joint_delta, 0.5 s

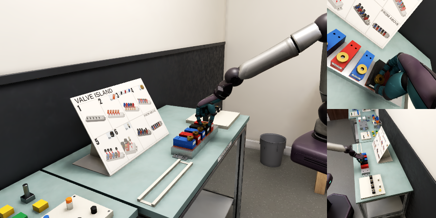R joints -78 21 -38 105 2 24 21, 430 354 86, -2 2 -100, 92 40 -1, 13, tips 14 29 124, 15 68 125, 6 45 62, -10 42 56, -22 42 51. Torso joints 549. Base. Camera -296 1109 472, 77 -56 -29, -60 -80 -3

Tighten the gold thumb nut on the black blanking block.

R441489460518460500548499t501499500i500500500m500500501r500500501l500500500 B500500500
